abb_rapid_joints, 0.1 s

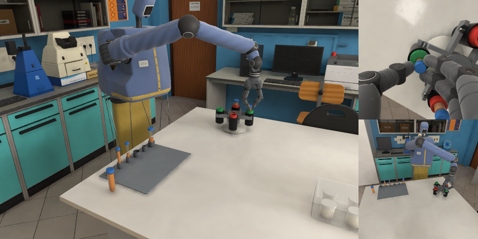R joints 111 -19 -118 68 -66 31 -56, 748 349 1078, -1 -3 -100, -58 -81 3, 11, tips 0 -18 175, 15 18 178, -15 13 177. Torso joints 789. Base. Camera 1724 -1063 1666, -71 59 -38, 65 76 -2
MoveAbsJ [111.2,-19.1,-118.0,68.0,-66.3,31.4,-56.1], vmax, fine, tool0;
g_MoveTo 11.2;
Set_thumb [0.0,-18.1,175.4];
Set_index [15.2,18.3,177.8];
Set_middle [-15.2,12.9,176.8];
Set_torso [788.6];
Set_base [0.0,0.0,0.0];

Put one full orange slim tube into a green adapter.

g_MoveTo 31.9;
Set_thumb [0.0,-29.1,176.4];
Set_index [15.2,28.3,177.8];
Set_middle [-15.2,28.9,177.8];
